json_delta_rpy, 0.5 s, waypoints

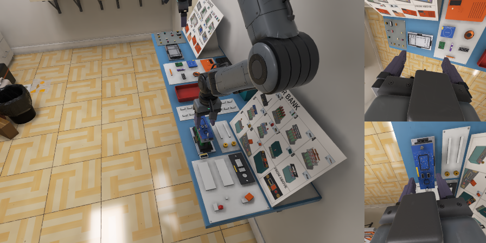R 52 -242 950, -1 2 -100, 96 -29 -1, 55. L 325 330 1114, 20 30 -93, -41 -84 -35, 94. Base. Camera -364 -709 1622, 37 57 -73, 83 -55 0

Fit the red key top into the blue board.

{"right": {"position": {"x": -48.4, "y": -125.0, "z": 17.8}, "rotation": {"roll": 12.7, "pitch": 1.7, "yaw": 30.3}, "grip": 0.25}, "left": {"position": {"x": 0.0, "y": -0.5, "z": -0.1}}}
